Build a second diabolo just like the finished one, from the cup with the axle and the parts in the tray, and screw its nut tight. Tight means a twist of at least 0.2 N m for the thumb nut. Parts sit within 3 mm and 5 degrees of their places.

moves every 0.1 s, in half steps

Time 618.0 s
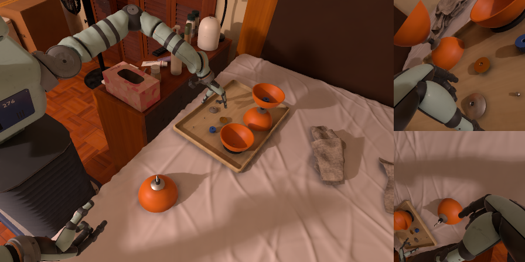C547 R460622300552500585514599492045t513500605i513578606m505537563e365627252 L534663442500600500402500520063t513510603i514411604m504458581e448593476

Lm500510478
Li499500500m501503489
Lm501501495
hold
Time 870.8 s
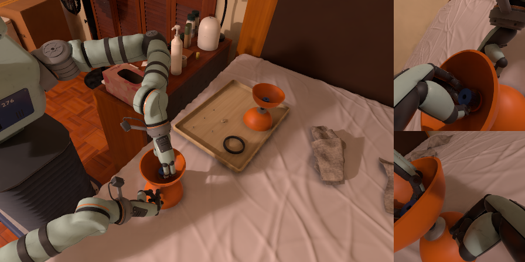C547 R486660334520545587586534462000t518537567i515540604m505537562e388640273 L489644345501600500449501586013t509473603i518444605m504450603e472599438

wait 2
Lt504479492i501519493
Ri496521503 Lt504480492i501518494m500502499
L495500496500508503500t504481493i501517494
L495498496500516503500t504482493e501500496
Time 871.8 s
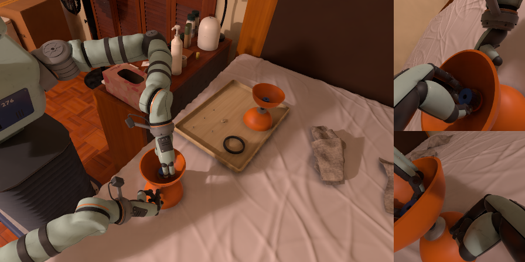C547 R485660334520545587586534462000t518537567i515540604m505537562e388640273 L490644345501600500460501592014t511474604i516444605m503452604e472599439

hold
L494498498502502501500t502480493
hold
Ri495522503
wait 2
Lt502483494i501516495
Lt501493498i501507498
Lt500501500i500499500
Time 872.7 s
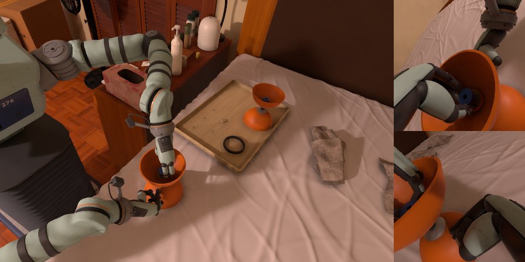C547 R485660334520545587586534462000t518537567i515540604m505537562e388640273 L490644345501600500461500592014t512474604i516444606m503452604e472599439

Lm500499500
Lt500501500i500498500m500497500
Lt500502500i500498500m500496500
Ri495523503 L497500497t500504500i500496500m500493501
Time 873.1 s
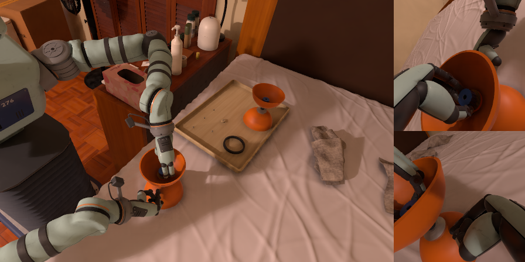C547 R485660334520545587586534462000t518537567i514540605m505537562e388640273 L489644344500600500461500592019t511477604i516441606m503450604e472599439

Lt501508500i500493500m500487501
Lt501508500i501496500m501487501
Lt501505500i501499500m500493501
Lt501501500
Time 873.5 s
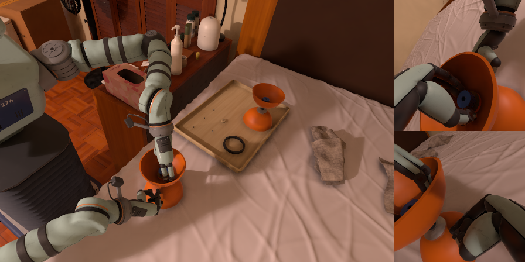C547 R485660335520545587586534462000t518537567i514541605m505537562e388640273 L489644344500600500462500592035t512484604i517436606m503437605e472599438

Ri496521503 Li501502500m500501500
hold
hold
L498498499500486500500
L497498495500474500500
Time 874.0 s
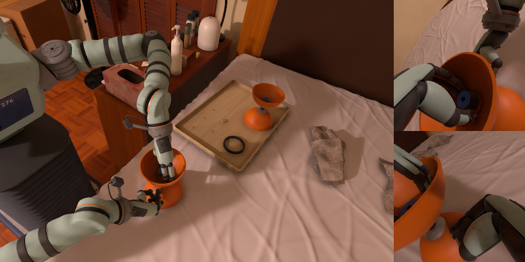C547 R485660334520545587586534462000t518537567i514540605m505537562e388640273 L489644344500600500458500591034t513484604i518438606m503437605e472599438

L498498496500470500500
L500500500500466500500
L502500501500456500500
L502500501500446500500
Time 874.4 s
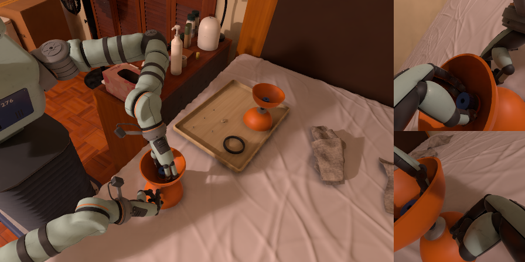C547 R485660334520545587586534462000t518537567i514540605m505537562e388640273 L488644343500600500430500571034t513484604i518438606m503437605e473597435

L500500500500440500500
L500498500500440500500
L502498501500452500500
L502498501501466498500
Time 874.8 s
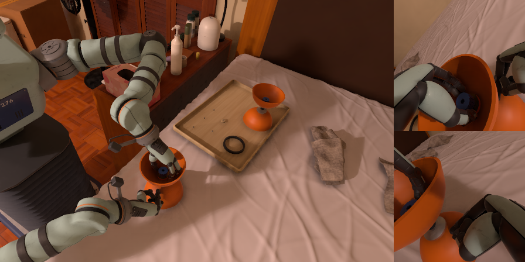C547 R485660334520545587586534462000t518537567i514540605m505537562e388640273 L488644343500600500409500541034t513484604i518438606m503437605e473594428

L499498502501480498500
hold
L502500501
hold
hold
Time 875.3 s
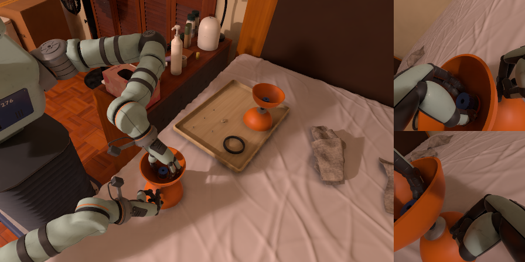C547 R485660334520545587586534462000t518537567i514540605m505537562e388640273 L488644343501600500406501533034t513484604i518438606m503437605e473593425

L500498503
L502500504
hold
Ri496521503
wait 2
Lt500495500i500506499m500505500
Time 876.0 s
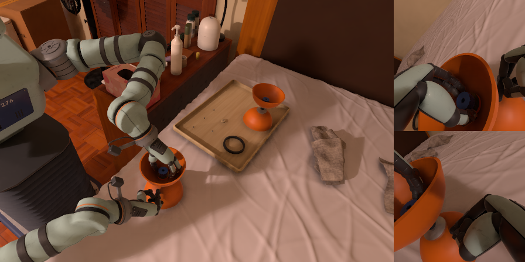C547 R485660334520545587586534462000t518537567i514540605m505537562e388640273 L488644343501600500406501533034t513484604i518438606m503437605e473593426

Lt500489500m500511500
Lt500489500i500506500m500511500
Lt500501500i500504500m500505500
R500514506i496520503 Li500504500m500503500
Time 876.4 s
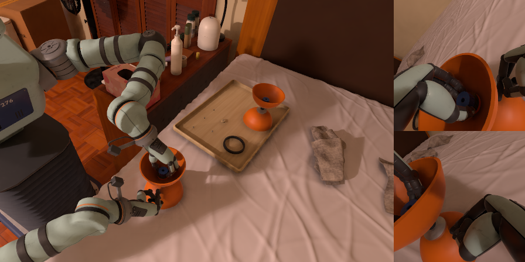C547 R485660334520545587586534462000t518537567i514541605m505537562e388640273 L488644343501600500406501533021t512479605i518444605m503447606e473593426

Lt500499499i500501500m500501500
Lt501486497i500505499m500503499
Lt502476493i499512496m500507497
Lt503471490i499517494m500509496
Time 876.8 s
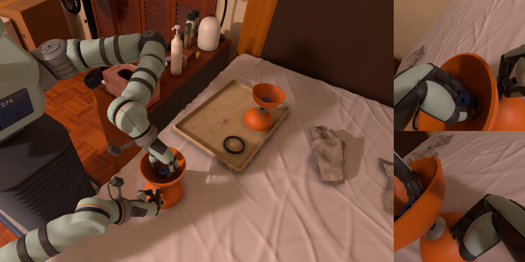C547 R485660334520545587586534462000t518537567i514540605m505537562e388640273 L488644343501600500406501533018t513478604i518446605m503448605e473593426

L502498501m501509496
Li499517494m501509496
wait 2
L502498501499506502500
L502498501500512500500
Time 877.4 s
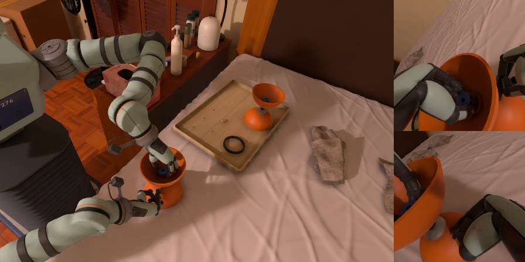C547 R485660334520545587586534462000t518537567i514540605m505537562e388640273 L488644343500600500406500535018t513478605i517446605m504448605e473593426

L502498501500514500500
L502498501500514500500
L502498501500514500500
L502498501500512500500
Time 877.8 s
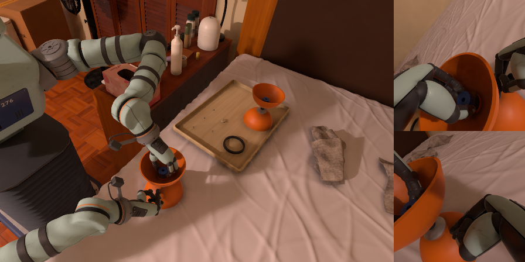C547 R485660334520545587586534462000t518537567i514540605m505537562e388640273 L488644344501600500411500546018t515478605i516446605m504449605e473594429

hold
L500498500t499473490
L500498500500502500500
hold
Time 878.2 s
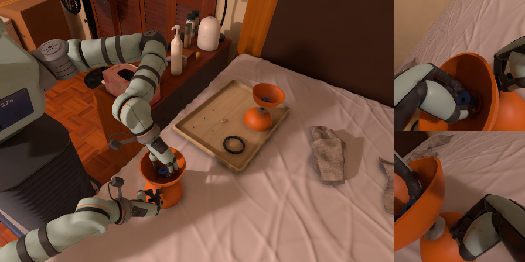C547 R485660334520545587586534462000t518537567i514540605m505537562e388640273 L488644344501600500412501548018t515478605i516446605m504449605e473595429

hold
Lt498474490i501516493m500507497
hold
hold
hold
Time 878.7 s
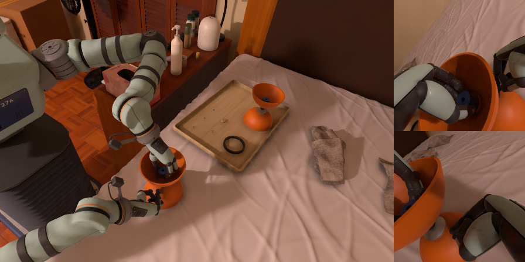C547 R485660334520545587586534462000t518537567i514540605m505537562e388640273 L488644343501600500412500548017t514477605i519446605m503449605e473595429

L500496500
Lt498473489i498516494
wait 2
L502496501499506502500
L502496501499512502500
L500496500500514500500
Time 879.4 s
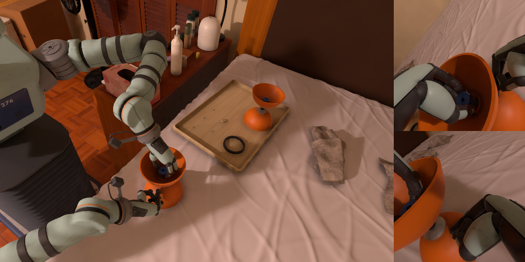C547 R485660334520545587586534462000t518537567i514540605m505537562e388640273 L488644343500600500414500551017t514477604i517446605m503448605e473595430

L500496500500514500500
L500496500500514500500
L500496500500514500500t497474489m501509496
hold
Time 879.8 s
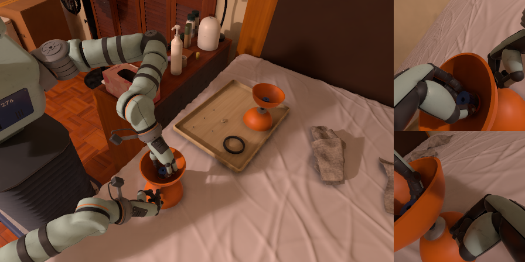C547 R485660334520545587586534462000t518537567i514540605m505537562e388640273 L488644344500600500420500560017t515477604i517445605m503449605e473596432

hold
hold
Lt495474489i500518493
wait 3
Lt494474489
L500496500500504500500
L500496500500508500500
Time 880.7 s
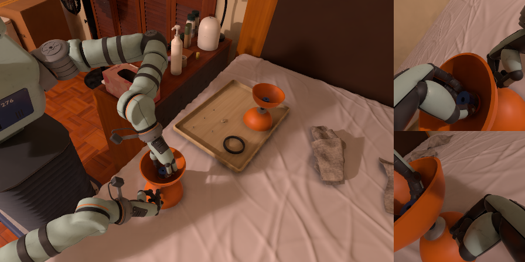C547 R485660334520545587586534462000t518537567i514540605m505537562e388640273 L488644344500600500420500560017t515477604i517445605m503449605e473596432

L500496500500512500500
L500496500500512500500
L500496500500512500500t493474489e500496503
L499496502500512500500
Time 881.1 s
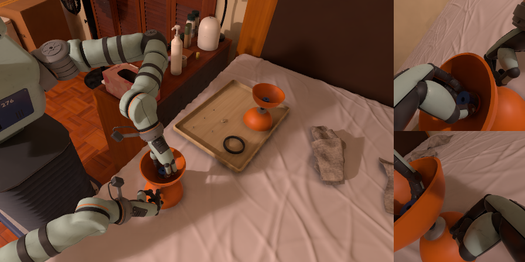C547 R485660334520545587586534462000t518537567i514540605m505537562e388640272 L488644344501600500426500567017t515476604i517445605m502449605e473596434

L497496500502510501500
Lt492475489
hold
Ri496522504
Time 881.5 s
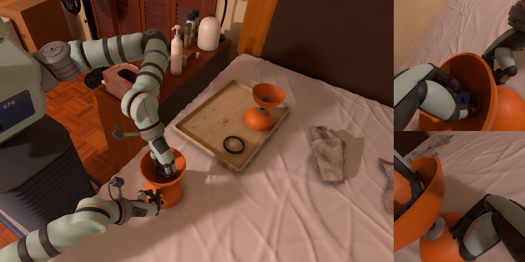C547 R486660334520545587586534462000t518537567i515540604m505537562e389640272 L488644344500600501428500569017t515476604i517445605m502449605e473596434

Lt491475489
hold
hold
hold
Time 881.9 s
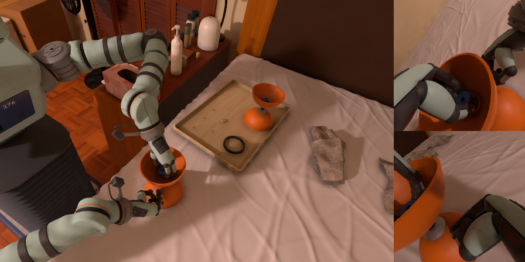C547 R486660334520545587586534462000t518537567i514540604m505537562e389640272 L488644344500600501428500569017t514476604i517445605m502449605e473596434

Ri495526504
Ri496521504
Ri495525504 L500496500499504502500
Ri496520504 L500498500499508502500
Ri495524503 L500498500500512500500
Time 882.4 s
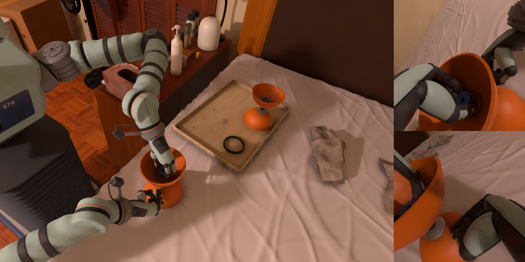C547 R485660334520545587586534462000t518537567i514541604m505537562e389640272 L488644344500600500429500571017t514476604i517445605m502449605e473596435

L500496500500514500500
Ri496519503 L500496500500512500500
L500496500500512500500
Ri496517504 L500498500500512500500
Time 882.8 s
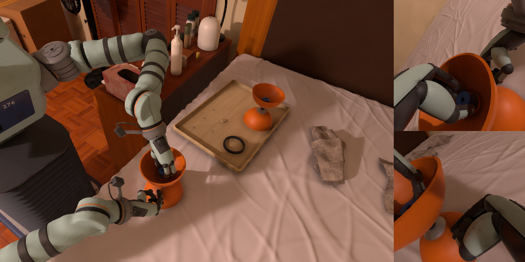C547 R485660335520545587586534462000t518537567i514542603m505537562e389640272 L488644344500600500435500576017t514477604i517445605m502449605e473597436

Ri496516504
Ri497514504
Ri497513503
Ri497511503
Ri497510503
Ri498509504
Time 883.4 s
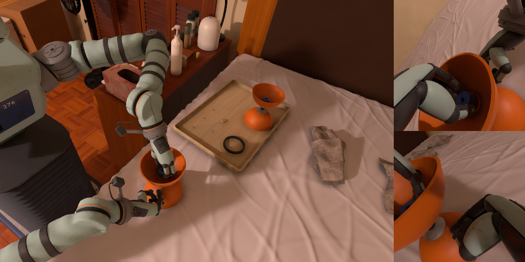C547 R486660335520545587586534462000t518537567i515541603m505537562e389640272 L488644344500600500437500578017t514477604i517445605m502449605e473597436

Ri498507503
Ri498506503
Ri498507502
Ri498510503 Lt514482495i500512496
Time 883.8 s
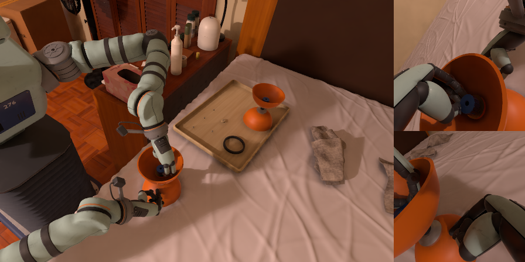C547 R486661335520546587586535462000t518537567i515536603m505537562e389641272 L489644344500600500438500578000t501460597i517456602m503454603e473597436

Ri498508503 Lt513493499i500505498m500504499
Ri498510503 Lt511496501i500503500m500504499
Ri498506502 Lt509500502i500502500m500506497
Ri498507502 L494498500t508501502i500501500m501505497
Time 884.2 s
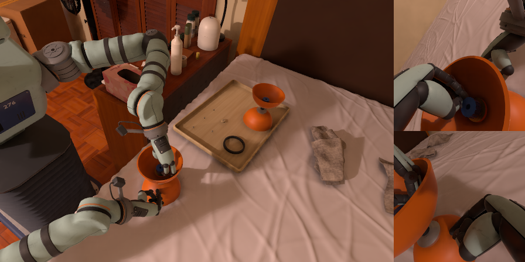C547 R486661335520546587586535462000t518537567i515538603m505536562e389641272 L489644344501600500438500578000t506457598i517457602m503449606e472597436

Ri499504502 L494494500t507506504i500498501m501503498
Ri498507503 L496488499t507513505i500493502m500499498
Ri499502502 L496484499t506518506i500490503m500497499
Ri499504502 L497482500m500498499
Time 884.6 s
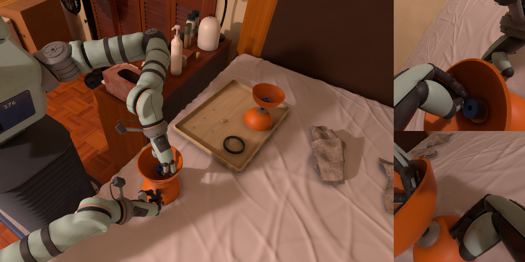C547 R486661335520546587586535462000t518537567i515537602m505536562e389641272 L488643343500600500438500578000t507459599i517455603m503448606e472596436

Ri499502501 L496482502t505515505m500497501
Ri500500499 L496480505t502510502i500496500m500497500
L494476508m500497501
Ri500501500 L492472509t500503500m500498500
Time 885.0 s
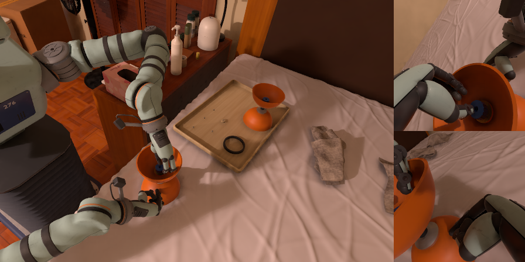C547 R486662335520546587586535462000t518537567i515536602m505537562e389641273 L488638345500600500438500578018t512476604i517445605m503445605e472594437

Ri499502501 L491468508t500506500i500494500m500494500
Ri500499500 L492468506t500503500i500497500m500497500
Ri500501501 L496470505t500508500i500492500m500492500
Ri500497499 L497474503t500507500i500493500m500493500
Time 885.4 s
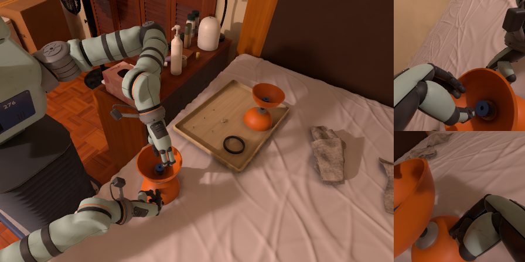C547 R486662335520546587586535462000t518537567i515535602m505537562e389641272 L487632346500600500438500578028t512481604i517440605m503440605e471591439

Ri500498500 L497484500
Ri500497499
Ri500497499
hold
Ri500499499
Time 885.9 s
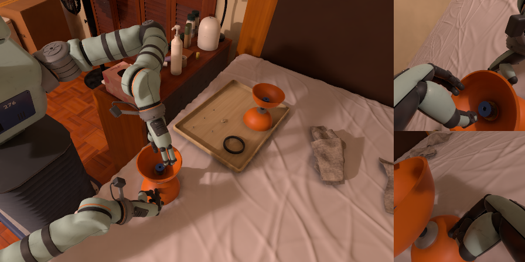C547 R486662335520546587586535462000t518537567i516532601m505537562e389641273 L487630346500600500438500578039t512486604i517434605m503434605e470590438

hold
Ri500501501
Ri499506503
Ri499507503 L496496499
Ri498508503
